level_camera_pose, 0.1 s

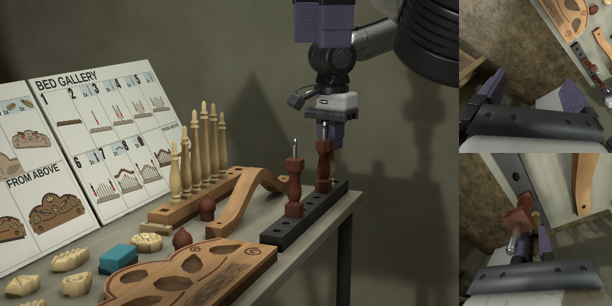R 202 300 1413, 1 100 0, -77 0 64, 14. L 115 55 909, 0 100 0, -19 0 98, 94. Base. Camera 419, 0 22 98, 100 1 0
R550575603501600500423500564014 L529514477500600500481500598094 B500500500

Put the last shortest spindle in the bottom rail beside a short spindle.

R550570603501600500423500564000
